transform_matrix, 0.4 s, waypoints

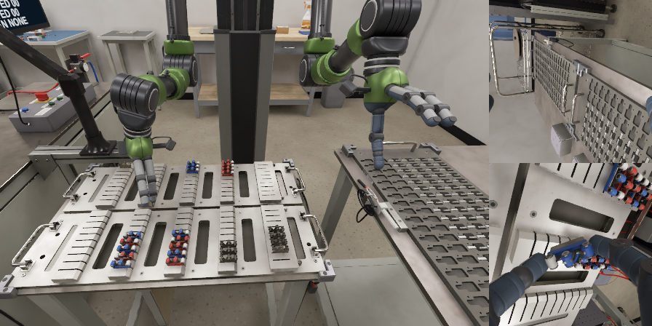R 561 -281 100, 52 7 -85, 75 44 49, 59, tips 0 -27 145, 12 24 150, -12 74 147. L 670 221 304, 88 0 -47, -47 0 -88, 126, tips 0 75 145, 12 -74 147, -12 -74 147. Base. Camera 987 -71 512, -79 6 -61, 6 100 2
right matrix: -0.411 0.752 0.515 0.561 0.894 0.443 0.067 -0.281 -0.178 0.488 -0.854 0.100; gripper: 0.059; thumb: 0.000 -0.027 0.145; index: 0.012 0.024 0.150; middle: -0.012 0.074 0.147
left matrix: 0.002 -0.467 0.884 0.670 -1.000 -0.004 0.000 0.221 0.004 -0.884 -0.467 0.304; gripper: 0.126; thumb: 0.000 0.075 0.145; index: 0.012 -0.074 0.147; middle: -0.012 -0.074 0.147
base: 0.000 0.000 0.000

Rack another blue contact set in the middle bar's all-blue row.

right matrix: 0.322 0.776 0.541 0.503 0.946 -0.275 -0.169 -0.251 0.018 0.567 -0.824 0.098; gripper: 0.055; thumb: 0.000 -0.025 0.145; index: 0.012 0.021 0.149
left matrix: 0.002 -0.468 0.884 0.670 -1.000 -0.004 0.000 0.221 0.004 -0.884 -0.468 0.303
